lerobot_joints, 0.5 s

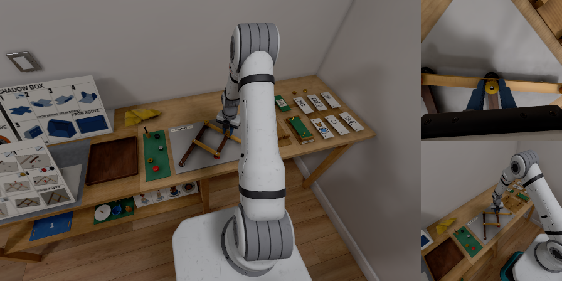R joints 11 48 105 -2 26 30, 575 -103 52, 1 -2 -100, -63 -78 1, 24. Torso joints 580. Base. Head -14 53. Camera -4 132 803, 58 -14 -80, -24 -97 0
{"j1.pos": 10.9, "j2.pos": 48.1, "j3.pos": 105.1, "j4.pos": -2.0, "j5.pos": 26.3, "j6.pos": 30.0, "grip.pos": 22, "t1.pos": 579.7, "forward.pos": 0.0, "left.pos": 0.0, "turn_left.pos": 0.0, "pan.pos": -13.9, "tilt.pos": 53.0}

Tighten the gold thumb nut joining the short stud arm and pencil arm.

{"j1.pos": 10.8, "j2.pos": 48.1, "j3.pos": 105.2, "j4.pos": -2.2, "j5.pos": 26.4, "j6.pos": 37.7, "grip.pos": 16, "t1.pos": 579.7, "forward.pos": 0.0, "left.pos": 0.0, "turn_left.pos": 0.0, "pan.pos": -13.9, "tilt.pos": 53.0}
